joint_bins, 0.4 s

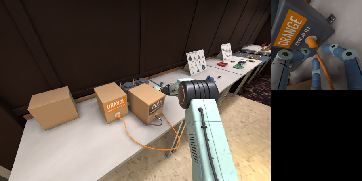R joints 31 39 78 -92 -44 -116, 689 -233 53, 81 28 -52, -47 -22 -86, 20, tips 0 -12 142, 18 11 146, -19 10 146. Torso joints 154. Base. Camera 62 173 564, 76 -34 -55, -41 -91 0

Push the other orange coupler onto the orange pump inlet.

130 124 133 128 126 126 59 128 122 130 127 127 128 129 127 128 128 128 128 128
